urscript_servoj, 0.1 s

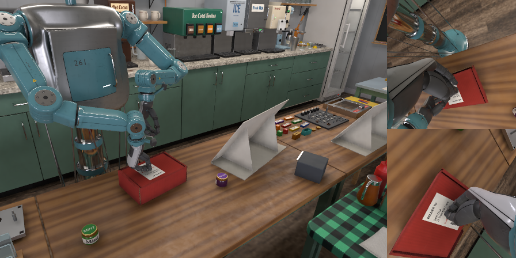R joints 51 6 -82 66 -119 73 -13, 405 38 95, 8 67 -73, -32 -68 -66, 0, tips 14 47 122, 21 49 125, 5 48 124. L joints 39 35 -67 122 43 -93 -91, 348 127 201, 67 7 -74, 70 28 66, 4, tips 14 -39 123, 22 -57 125, 4 -58 125. Torso joints 468. Base. Camera 1116 -528 706, -59 68 -44, 75 66 4
servoj([0.8876, 0.1015, -1.4348, 1.1488, -2.0688, 1.2818, -0.2290]) # right
rq_move(255) # right
set_thumb([0.014, 0.047, 0.122]) # right
set_index([0.021, 0.049, 0.125]) # right
set_middle([0.005, 0.048, 0.124]) # right
servoj([0.6778, 0.6028, -1.1778, 2.1236, 0.7581, -1.6152, -1.5883]) # left
rq_move(245) # left
set_thumb([0.014, -0.039, 0.123]) # left
set_index([0.022, -0.057, 0.125]) # left
set_middle([0.004, -0.058, 0.125]) # left
set_torso([0.468])
set_base([0.000, 0.000, 0.0000])

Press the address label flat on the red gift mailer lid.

servoj([0.8774, 0.0989, -1.4391, 1.1384, -2.0729, 1.2697, -0.2330]) # right
set_thumb([0.019, 0.069, 0.110]) # right
set_index([0.019, 0.031, 0.115]) # right
set_middle([0.005, 0.041, 0.120]) # right
servoj([0.6878, 0.6859, -1.1387, 2.1776, 0.8156, -1.6166, -1.6113]) # left
rq_move(163) # left
set_thumb([0.015, -0.020, 0.124]) # left
set_index([0.021, -0.074, 0.125]) # left
set_middle([0.004, -0.074, 0.125]) # left
